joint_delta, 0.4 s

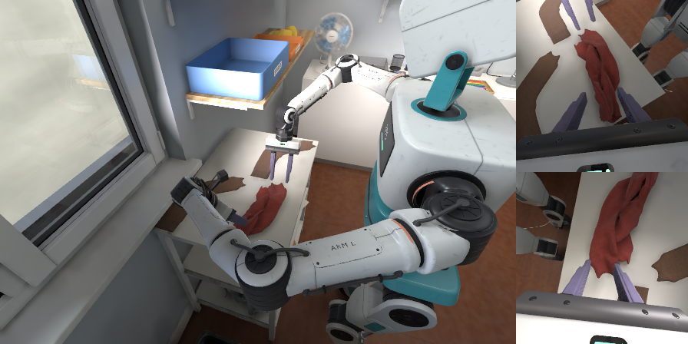R joints 90 48 -111 102 -81 56 -44, 442 -162 838, -2 31 -95, 100 6 0, 51. L joints 81 33 -92 68 -63 75 -83, 519 109 885, -20 -49 -85, -93 37 0, 70. Torso joints 374. Base. Camera 254 578 1545, 27 -70 -66, -94 -34 -2

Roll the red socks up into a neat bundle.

R502465493490479512514499 B500500500
